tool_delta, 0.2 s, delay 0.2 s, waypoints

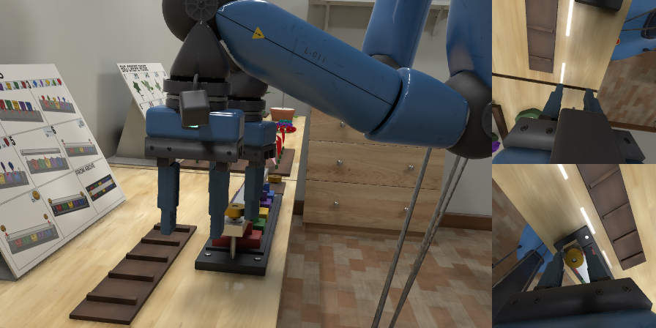R -5 206 750, 0 100 0, -89 0 45, 43. L -48 176 568, 0 100 0, 99 0 -12, 42. Camera 1016, 1 19 98, 100 -5 0

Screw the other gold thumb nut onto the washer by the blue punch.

R500500494500500500500 L500501500500500500500
